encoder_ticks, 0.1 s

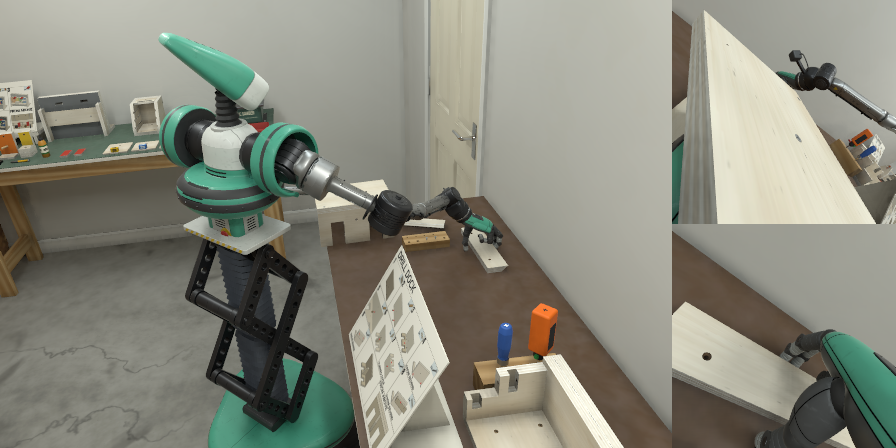R joints 31 59 -42 74 -154 57 -108, 520 -536 19, 3 -5 -100, 64 -76 5, 80, tips 15 0 124, 24 94 125, 7 94 125, -10 40 66, -21 39 59. L joints 34 11 -51 58 128 -64 -18, 390 -126 105, -71 -70 -5, -70 71 -2, 13, tips 14 -30 124, 21 -58 126, 4 -58 125, -13 -57 121, -28 -56 109. Torso joints 355. Base. Camera -924 -1190 971, 66 58 -48, 63 -78 -8
2402,2719,1572,2890,301,2700,819,80,15,0,124,24,94,125,7,94,125,-10,40,66,-21,39,59,2440,2168,1465,2713,3501,1323,1848,13,14,-30,124,21,-58,126,4,-58,125,-13,-57,121,-28,-56,109,355,0,0,2048

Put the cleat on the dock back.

2401,2723,1570,2887,308,2679,801,79,15,0,124,24,95,125,7,94,125,-10,40,65,-21,39,60,2442,2172,1461,2721,3496,1330,1857,0,19,-68,106,20,-42,119,5,-48,120,-12,-49,117,-28,-54,108,355,0,0,2048
